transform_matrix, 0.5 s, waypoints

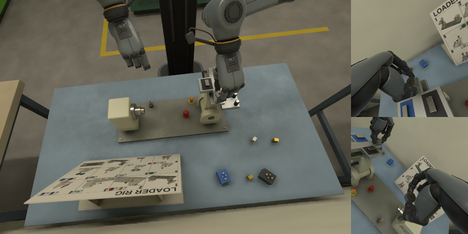R 496 -171 320, 0 0 -100, 97 26 0, 10, tips 17 28 108, 25 63 109, 6 45 64, -14 43 56. L 614 67 277, 0 0 -100, -99 -17 0, 9, tips 17 -28 123, 25 -62 125, 6 -45 63, -13 -42 57. Base. Camera 881 -76 752, -40 -1 -92, 10 99 -5
right matrix: -0.257 0.966 0.003 0.496 0.966 0.257 0.000 -0.171 -0.001 0.003 -1.000 0.320; gripper: 0.010; thumb: 0.017 0.028 0.108; index: 0.025 0.063 0.109; middle: 0.006 0.045 0.064; ring: -0.014 0.043 0.056
left matrix: 0.169 -0.986 0.000 0.614 -0.986 -0.169 0.000 0.067 0.000 0.000 -1.000 0.277; gripper: 0.009; thumb: 0.017 -0.028 0.123; index: 0.025 -0.062 0.125; middle: 0.006 -0.045 0.063; ring: -0.013 -0.042 0.057
base: 0.000 0.000 0.000

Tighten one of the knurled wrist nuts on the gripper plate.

right gripper: 0.000; thumb: 0.018 0.032 0.106; index: 0.025 0.057 0.106; ring: -0.013 0.043 0.056
left matrix: -0.193 -0.981 -0.008 0.616 -0.981 0.193 0.000 0.067 0.002 0.008 -1.000 0.277; gripper: 0.000; thumb: 0.018 -0.038 0.121; index: 0.024 -0.050 0.121; ring: -0.013 -0.041 0.057
base: 0.000 0.000 0.001
